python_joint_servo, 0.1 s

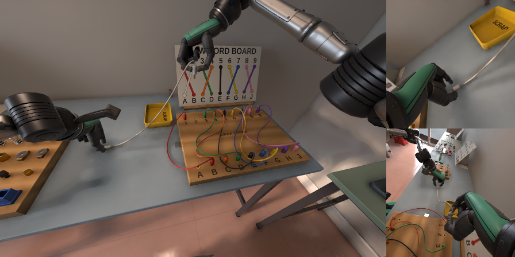R joints 121 28 -84 54 131 -93 -37, 596 -103 1024, -30 7 -95, 23 97 -1, 2, tips 18 34 106, 18 57 108, 6 45 63, -10 43 56, -22 42 51. L joints 98 64 -83 126 50 -82 77, 530 201 826, 1 0 -100, -98 -22 -1, 12, tips 15 -28 124, 15 -66 126, 7 -43 74, -10 -40 66, -22 -39 59. Torso joints 130. Base. Camera 214 -18 1166, 71 -18 -68, -19 -98 6
right.servo_j([2.112, 0.494, -1.465, 0.938, 2.285, -1.620, -0.641])
right.gripper.move(0.002)
right.move_thumb(0.018, 0.034, 0.106)
right.move_index(0.018, 0.057, 0.108)
right.move_middle(0.006, 0.045, 0.063)
right.move_ring(-0.010, 0.043, 0.056)
right.move_little(-0.022, 0.042, 0.051)
left.servo_j([1.713, 1.109, -1.451, 2.207, 0.879, -1.439, 1.345])
left.gripper.move(0.012)
left.move_thumb(0.015, -0.028, 0.124)
left.move_index(0.015, -0.066, 0.126)
left.move_middle(0.007, -0.043, 0.074)
left.move_ring(-0.010, -0.040, 0.066)
left.move_little(-0.022, -0.039, 0.059)
torso.move(0.130)
base.move(0.000, 0.000, 0.000)

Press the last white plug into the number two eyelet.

right.servo_j([2.112, 0.493, -1.466, 0.937, 2.285, -1.620, -0.641])
right.gripper.move(0.000)
right.move_thumb(0.018, 0.042, 0.102)
right.move_index(0.021, 0.046, 0.102)
right.move_little(-0.021, 0.041, 0.052)
left.servo_j([1.689, 1.112, -1.463, 2.207, 0.846, -1.411, 1.352])
left.move_little(-0.021, -0.039, 0.059)
